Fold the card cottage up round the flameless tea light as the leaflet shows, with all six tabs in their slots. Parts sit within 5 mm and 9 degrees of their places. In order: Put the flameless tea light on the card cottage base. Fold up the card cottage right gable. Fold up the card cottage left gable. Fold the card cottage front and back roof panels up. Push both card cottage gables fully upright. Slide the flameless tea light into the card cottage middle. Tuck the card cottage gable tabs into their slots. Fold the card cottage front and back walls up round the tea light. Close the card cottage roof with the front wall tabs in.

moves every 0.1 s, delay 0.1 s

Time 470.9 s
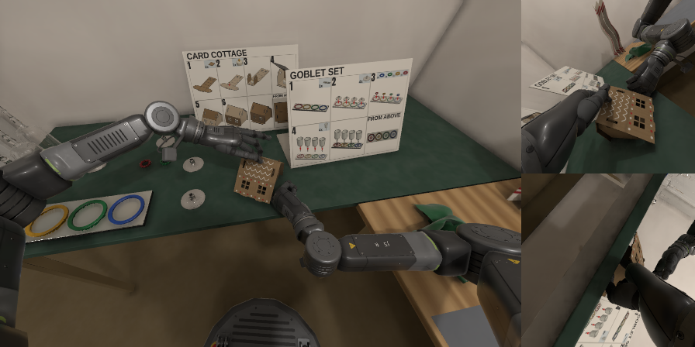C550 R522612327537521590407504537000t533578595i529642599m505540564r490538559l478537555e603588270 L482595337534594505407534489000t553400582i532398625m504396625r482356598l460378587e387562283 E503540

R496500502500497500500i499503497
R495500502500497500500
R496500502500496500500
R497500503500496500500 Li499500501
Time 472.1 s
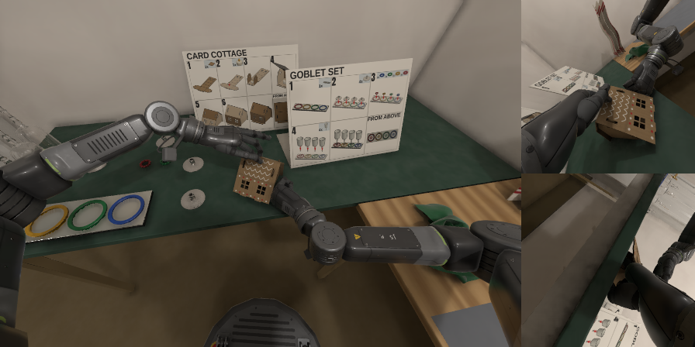C550 R518612331524521595403503523000t533578595i526644596m505540564r490538559l478537555e606584270 L482595337534594505407534489000t553400582i532398625m505396625r482356598l460378587e386562283 E503540

Rt500500499
R500499500500503500500i499500500
R500499501
hold
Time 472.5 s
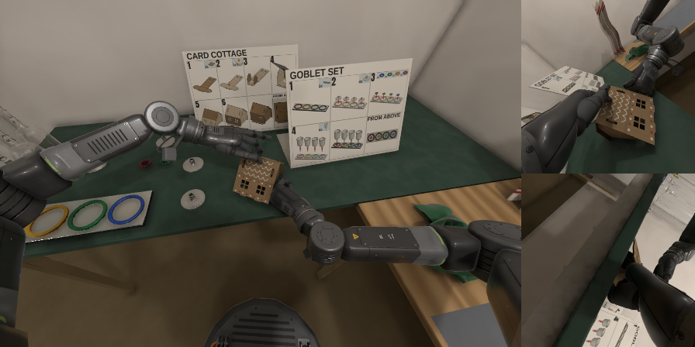C550 R518612332526521594403503525000t533578594i525644596m505540564r490538559l478537555e605585270 L482595337534594505407534489000t553400582i532399625m504396625r482356598l460378587e386562283 E503540

Rt501500501i499501499
Lm502506501
Ri499500499
Ri499499500m500500499
R500499500499502500500i499500499
R499499499499503500500
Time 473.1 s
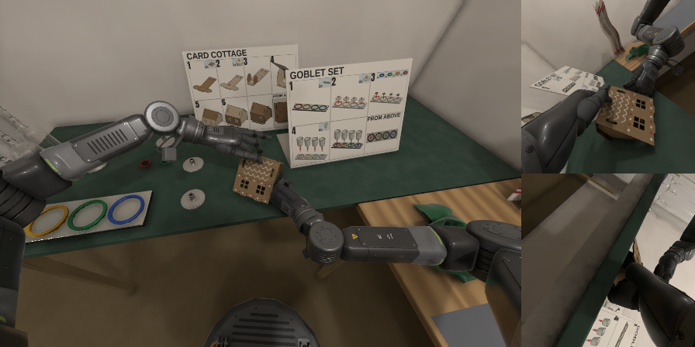C550 R518612332526521594403503526000t533579595i524644596m505540564r490538559l478537555e605585270 L482595337534594505407534489000t553400582i532399625m504396625r482356598l460378587e386562283 E503540

Ri500501499
R500498499500503500500
R500498499500503500500
R500499499500503500500
